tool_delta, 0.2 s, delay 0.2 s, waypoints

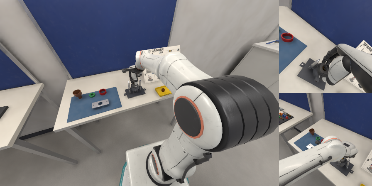R -43 485 592, 0 100 0, -35 0 94, 39, tips 21 31 177, 33 91 178, 9 92 178, -14 61 79, -31 59 72. Camera 592, 0 72 70, 100 0 0

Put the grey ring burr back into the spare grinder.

R501500501500500500513t500493500i500509500m500509500r500499502l500499502
